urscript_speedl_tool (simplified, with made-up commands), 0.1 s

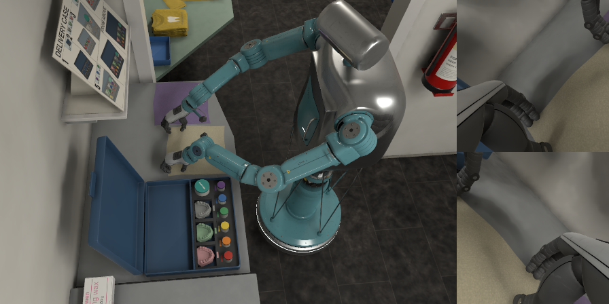R -170 1434 1025, -3 100 -1, -99 -3 -17, 36, tips 16 21 124, 21 72 125, 4 72 125. L -155 1434 833, -3 100 0, 100 3 -4, 36, tips 15 -21 125, 21 -72 126, 4 -73 125. Base. Camera 1454, 3 84 54, 100 -4 0

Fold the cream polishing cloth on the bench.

right: speedl(in_tool([0.001, 0.000, 0.019, 0.00, 0.00, 0.00]), a=5)
right: rq_move(159)
right: set_thumb([0.000, 0.000, 0.000])
right: set_index([0.000, 0.000, 0.000])
right: set_middle([0.000, 0.000, 0.000])
left: speedl(in_tool([0.000, -0.001, 0.018, 0.00, 0.00, 0.00]), a=5)
left: rq_move(157)
left: set_thumb([0.000, 0.000, 0.000])
left: set_index([0.000, 0.000, 0.000])
left: set_middle([0.000, 0.000, 0.000])
set_base([0.000, 0.000, 0.00])
